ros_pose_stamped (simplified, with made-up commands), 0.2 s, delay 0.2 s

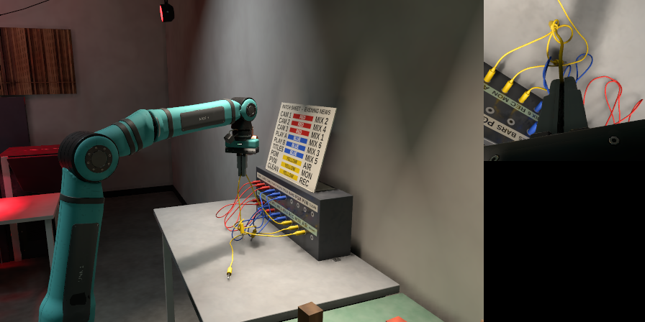R 596 376 286, -1 -1 -100, -89 46 0, 3. Camera 386 -944 604, 15 97 -20, 99 -16 -1
pose: {position: {x: 0.5960, y: 0.3757, z: 0.2857}, orientation: {x: 0.521, y: -0.854, z: 0.003, w: 0.007}}
gripper: {position: 0.0026}

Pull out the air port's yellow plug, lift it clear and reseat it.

pose: {position: {x: 0.6033, y: 0.3649, z: 0.2910}, orientation: {x: 0.344, y: -0.934, z: 0.034, w: 0.089}}
gripper: {position: 0.0000}
